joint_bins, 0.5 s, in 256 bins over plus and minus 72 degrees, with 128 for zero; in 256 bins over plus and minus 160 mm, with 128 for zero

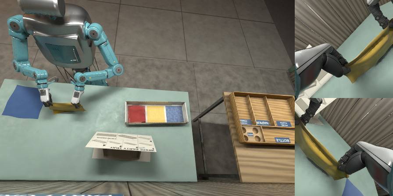R joints 34 18 -48 117 -2 -84 45, 492 -59 918, 23 3 -97, 96 14 23, 0, tips 15 32 124, 22 46 124, 4 46 125. L joints 33 32 -46 122 7 -79 47, 493 126 919, 23 -3 -97, -96 14 -23, 0, tips 16 -30 124, 20 -45 124, 4 -45 125. Torso joints 325. Base. Camera 936 499 2076, -42 11 -90, -1 99 13

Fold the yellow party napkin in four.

126 129 127 130 126 128 129 0 128 128 128 128 128 128 128 128 128 125 129 127 131 125 129 130 0 128 128 128 128 128 128 128 128 128 128 128 128 128
